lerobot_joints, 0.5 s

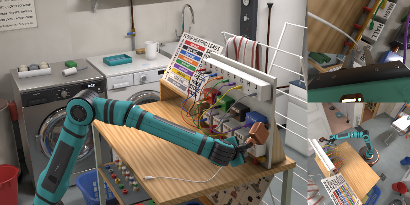R joints 50 20 89 73 65 -46, 760 -529 91, 86 32 -39, 11 63 77, 29. Camera -379 -1627 932, 50 78 -37, 83 -56 -4
{"j1.pos": 49.9, "j2.pos": 20.4, "j3.pos": 88.8, "j4.pos": 73.1, "j5.pos": 65.2, "j6.pos": -45.5, "grip.pos": 26}

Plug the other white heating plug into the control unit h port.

{"j1.pos": 55.7, "j2.pos": 13.5, "j3.pos": 93.2, "j4.pos": 60.0, "j5.pos": 78.2, "j6.pos": -40.5, "grip.pos": 26}
